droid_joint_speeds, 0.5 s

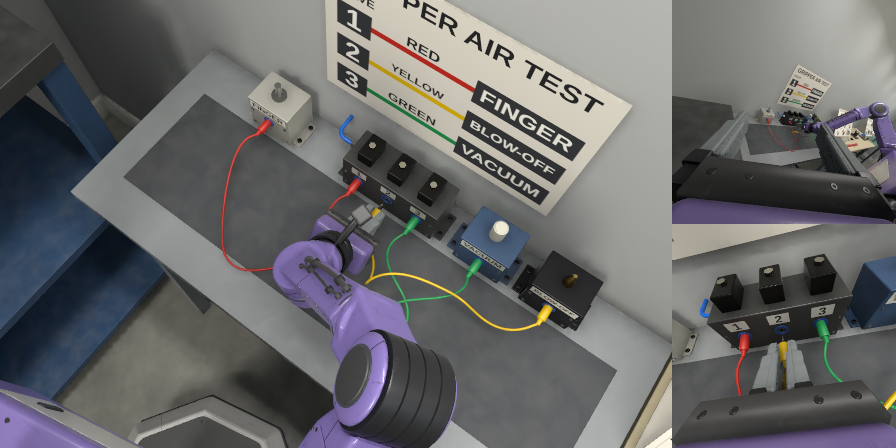R joints 133 15 27 116 28 59 118, 595 -174 54, 80 -17 -57, -21 -98 0, 13. L joints 170 6 -77 114 146 -160 138, 322 459 366, 72 -69 -7, -64 -71 30, 94. Torso joints 723. Camera 206 -293 1010, 34 16 -93, 42 -91 0

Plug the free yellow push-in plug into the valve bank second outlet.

[-0.06, 0.01, 0.00, -0.15, 0.05, -0.09, -0.07, 1.00, 0.00, 0.00, 0.00, 0.00, 0.00, 0.00, 0.00, 0.00, 0.000]
